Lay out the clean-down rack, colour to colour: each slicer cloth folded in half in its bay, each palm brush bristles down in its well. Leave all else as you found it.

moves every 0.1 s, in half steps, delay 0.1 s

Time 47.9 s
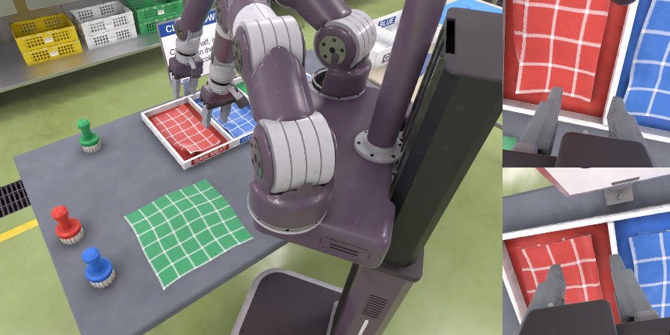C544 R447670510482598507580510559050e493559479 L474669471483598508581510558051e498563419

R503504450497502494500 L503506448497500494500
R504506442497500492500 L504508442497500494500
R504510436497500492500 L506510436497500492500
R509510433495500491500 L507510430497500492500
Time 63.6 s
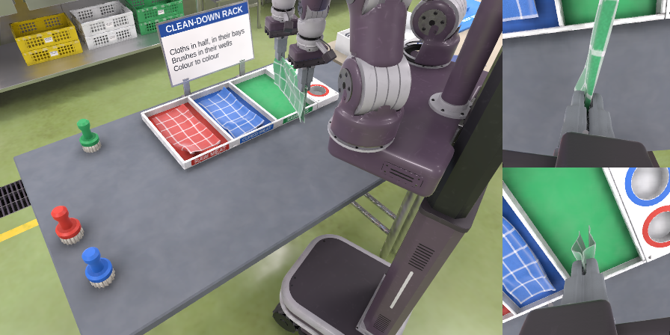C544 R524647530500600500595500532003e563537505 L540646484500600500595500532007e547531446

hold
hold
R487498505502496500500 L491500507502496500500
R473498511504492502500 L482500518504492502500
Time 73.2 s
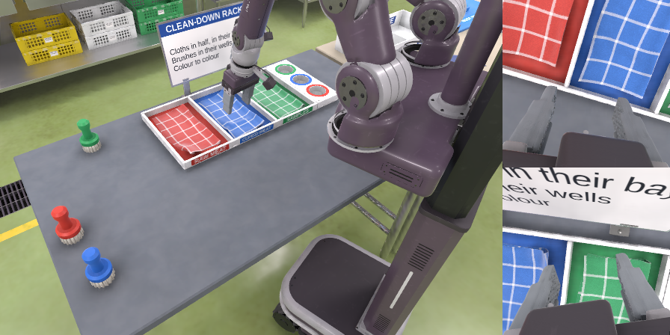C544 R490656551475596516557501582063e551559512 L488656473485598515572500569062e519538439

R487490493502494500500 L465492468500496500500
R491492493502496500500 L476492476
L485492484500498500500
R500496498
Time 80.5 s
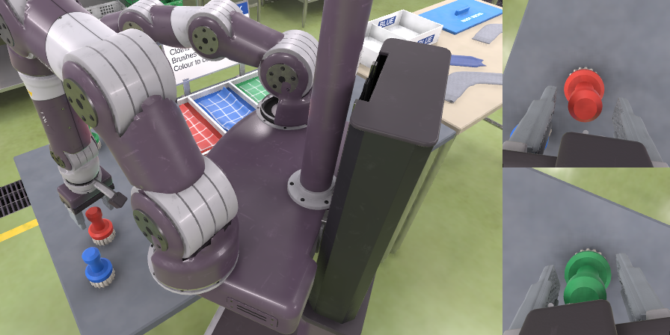C544 R378675466472595511536500593063e448580439 L413669383484598513563500578062e437546364

L498526500
L498518500
L498510502
L498504500
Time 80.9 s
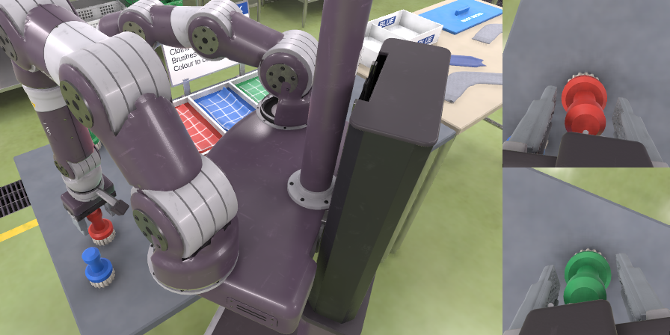C544 R378675466472595511536500593063e448580439 L412674383484598513563500578062e435550365

Le531516469
Le533514469
Le533514469
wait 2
R502498498500500500494 L502498500500500500494
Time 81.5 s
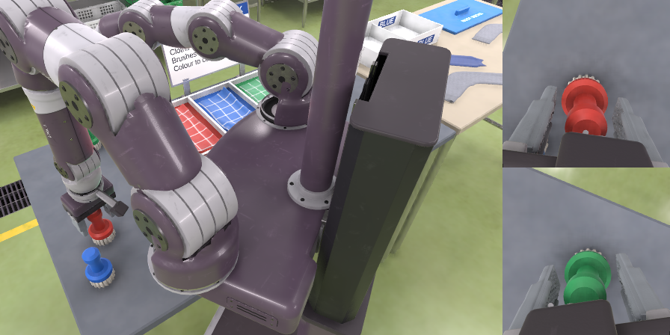C544 R378675466472595511536500593063e448580439 L412674384484598513563500578062e435550365

hold
R502498498500500500494 L502498498500500500494
hold
R502498500500500500494 L502498498500500500494
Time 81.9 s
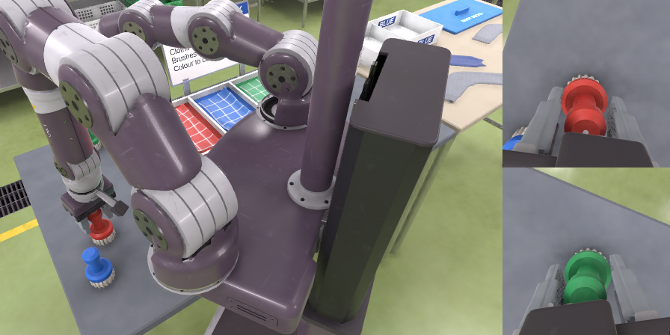C544 R378675466472595511536500593050e448580439 L412674384484598513563500578050e435550365

hold
R502498498500500500494 L502498500500500500494
hold
R502496498500500500494 L500500498500500500494
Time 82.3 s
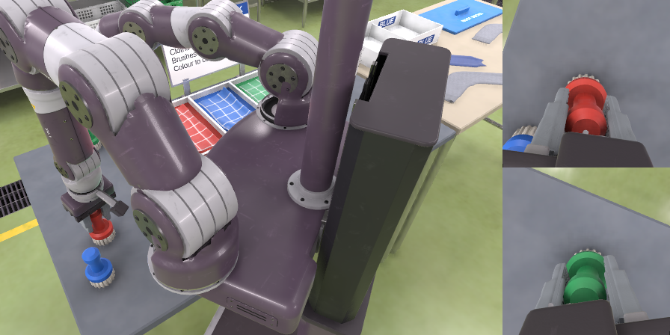C544 R378675466472595511536500593038e448581439 L412674384484598513563500578038e435550365

hold
R500496500500500500494 L502498498500500500494
hold
R502498498500500500494 L502498500500500500494
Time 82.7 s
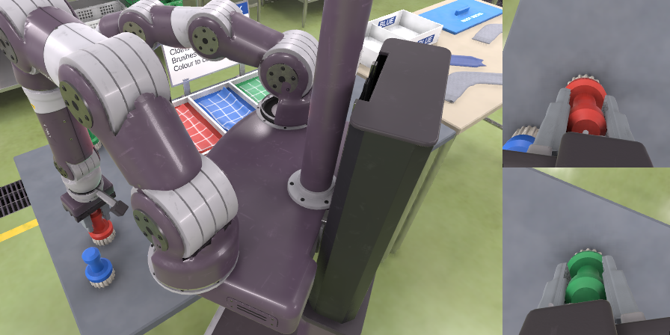C544 R378675466472595511536500593035e448581439 L412674384484598513563500578035e435550365

hold
hold
hold
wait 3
R502484500 L502486498
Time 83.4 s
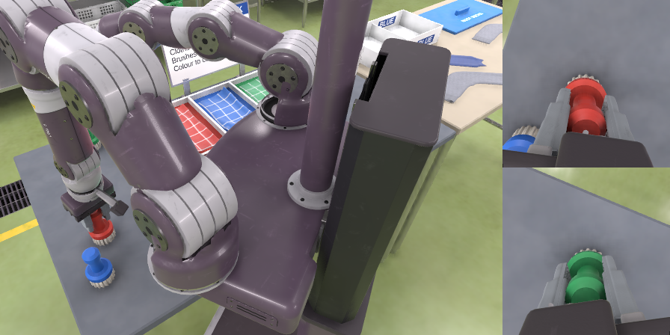C544 R378675466472595511536500593035e448581439 L412674384484598513563500578034e435550365

R502470502 L502472498
R504460500 L502464500
R504456498 L500460502
R502458498 L500464500
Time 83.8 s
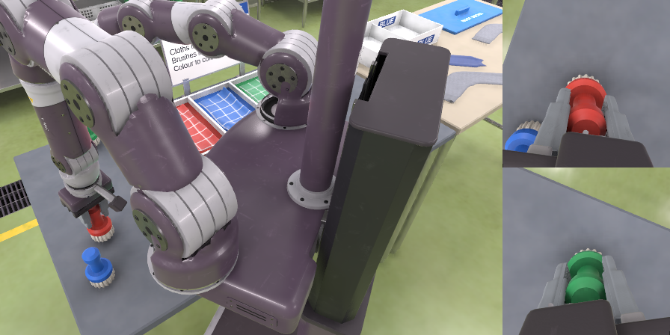C544 R378669466472595511536500593035e449575439 L412669384484598513563500578034e437544363

R502464500 L500470502
R506476501500502500500 L505478507500502500500
R512484503 L511484513500506500500
R521490508500504500500 L518488526500508500500
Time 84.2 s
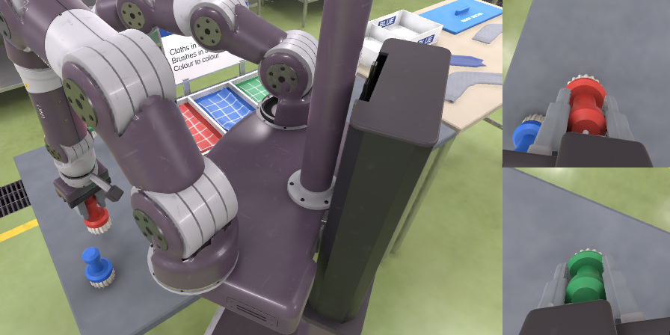C544 R379663467472595511537500593035e450570439 L413663385484598513564500577034e439540363

R533490513500504500500 L524490537500512500500
R543490516500506500500 L532490545500516502500
R546488519500508500500 L537492554500518502500
R550488519500508500500 L542492558500518500500
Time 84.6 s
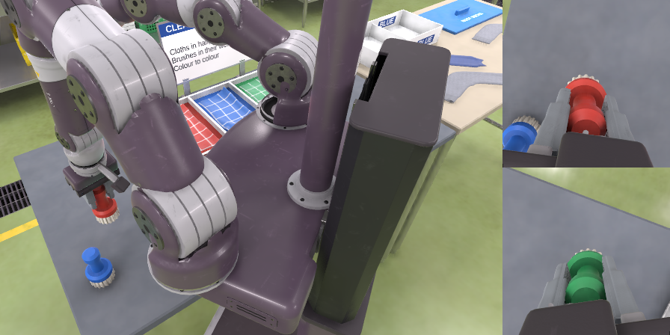C544 R386661470472595512540500591035e453563441 L418661393486598515571500570034e442539369

R554488521500508500500 L544492563500520500500
R556490522500508498500 L543490569500522502500
R556492524500508498500 L543488571500520502500
R552494521500508498500 L541488568500520502500
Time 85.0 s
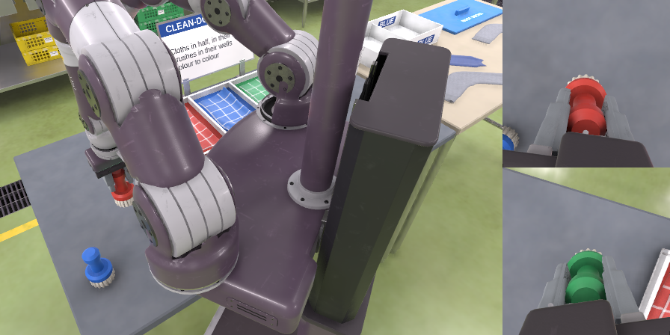C544 R397659475473595514546500589035e459556444 L426660406488598517581500559034e449539376

R546492519500508500500 L542490562500520500500
R541494516500506500500 L537496552500516500500
R535496514500506498500 L528498541502514500500
R525498511 L519496528502510500500
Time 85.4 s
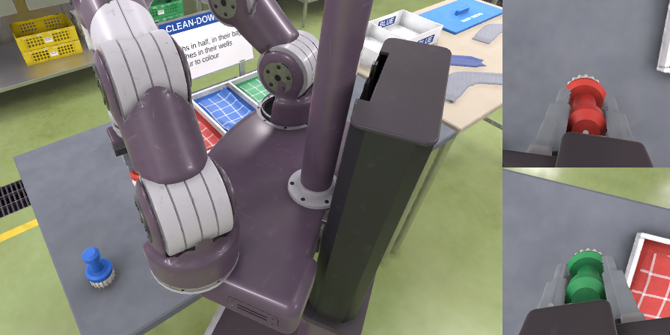C544 R406658479473595515550501586035e463552446 L434659419490598517588501548034e455541381

R518498504502502500500 L512494517502506498500
hold
hold
L502498496
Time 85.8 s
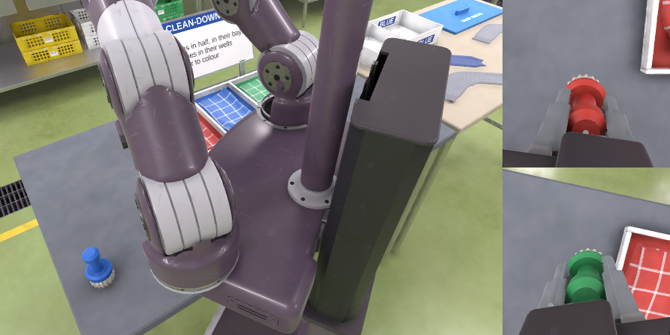C544 R409658481474595516552500586035e464551447 L436659423491598519590500544034e456541382

L502498498
hold
hold
hold
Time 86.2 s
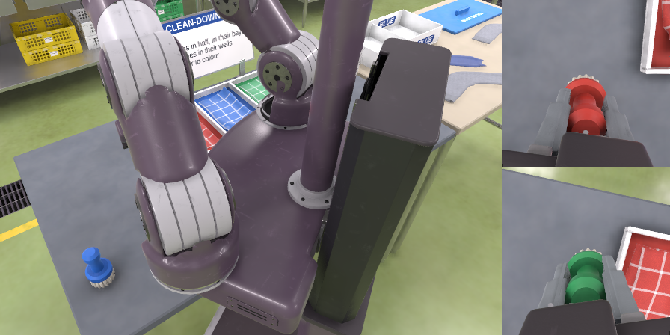C544 R409658481474595516552500586035e464551447 L436659423491598519590499544034e456541382

L500498496
R500496496
L500498496
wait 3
B499495498
B496487493
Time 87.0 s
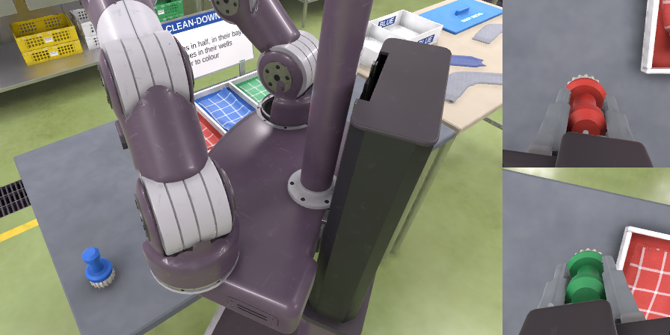C544 R409658481474595516552500585035e464551447 L436659423491598519590499544034e456541382

B493477488
L506498505498500502500 B490468483
B488460479
L506498503 B485453475
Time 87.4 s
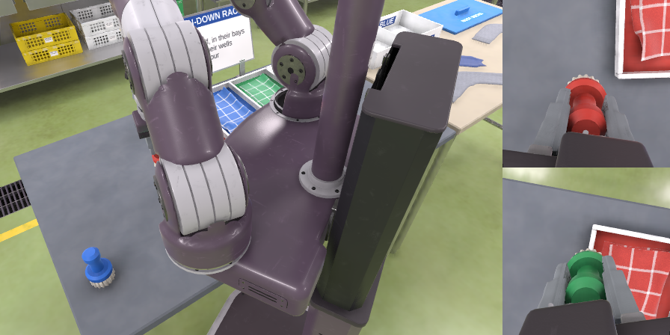C544 R424658496475595517556500583035e478551460 L448659437492598519592500540034e466541395

B483446472
R502498498 B482441469
B481437467
B479435465
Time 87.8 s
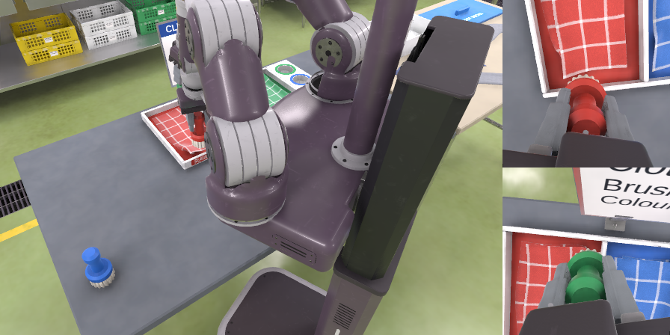C544 R454658523476595520563500577035e504551482 L473659462494598519595500531034e487541419

B479434465
B479435465
B480437466
B481440468
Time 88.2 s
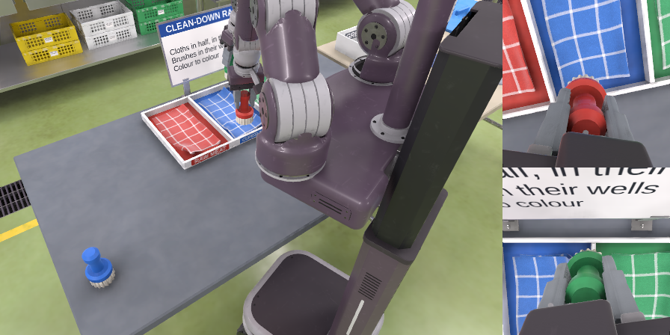C544 R492658550478595522571500570035e537551504 L504659488496598520598500521034e513541443

B482444471
B484450474
B487457477
B490465481
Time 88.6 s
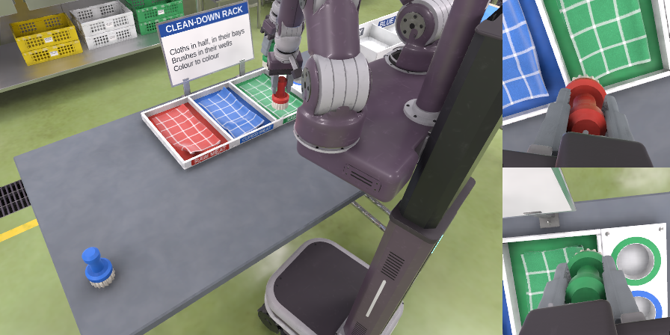C544 R523658569480595523576500565035e563551519 L530659505497598520599500513034e535541460

B492474486
B495483491
hold
hold
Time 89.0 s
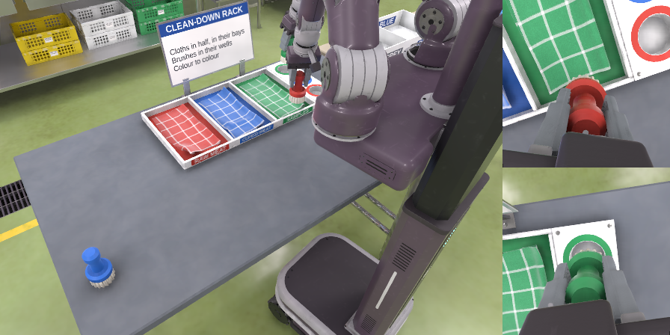C544 R534658575481595524578500562035e573551524 L540659511498598520599500510034e543541466

hold
hold
hold
hold
